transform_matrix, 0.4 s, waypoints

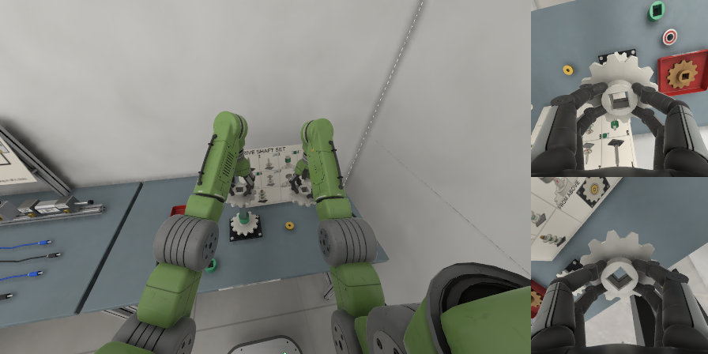R 563 -247 243, 0 0 -100, -64 -77 1, 33, tips 19 -24 145, 18 25 146, -18 24 146, -18 -24 145. L 583 5 271, -1 0 -100, 21 98 0, 32, tips 19 24 145, 18 -24 145, -18 -24 145, -18 24 145. Base. Camera 118 -16 760, 72 -12 -68, -17 -99 0
right matrix: 0.766 -0.643 -0.003 0.563 -0.643 -0.766 -0.005 -0.247 0.001 0.005 -1.000 0.243; gripper: 0.033; thumb: 0.019 -0.024 0.145; index: 0.018 0.025 0.146; middle: -0.018 0.024 0.146; ring: -0.018 -0.024 0.145
left matrix: -0.977 0.215 -0.011 0.583 0.215 0.977 0.003 0.005 0.011 0.001 -1.000 0.271; gripper: 0.032; thumb: 0.019 0.024 0.145; index: 0.018 -0.024 0.145; middle: -0.018 -0.024 0.145; ring: -0.018 0.024 0.145
base: 0.000 0.000 0.000

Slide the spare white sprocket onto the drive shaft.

right matrix: 0.766 -0.642 -0.003 0.562 -0.642 -0.766 -0.004 -0.246 0.001 0.005 -1.000 0.244; gripper: 0.019; thumb: 0.017 0.004 0.132; index: 0.020 -0.015 0.125; middle: -0.016 -0.014 0.127; ring: -0.016 0.013 0.127
left matrix: -0.975 0.223 -0.005 0.582 0.223 0.975 -0.006 0.003 0.003 -0.007 -1.000 0.193; gripper: 0.017; thumb: 0.018 -0.002 0.134; index: 0.020 0.014 0.125; middle: -0.016 0.014 0.126; ring: -0.016 -0.014 0.126
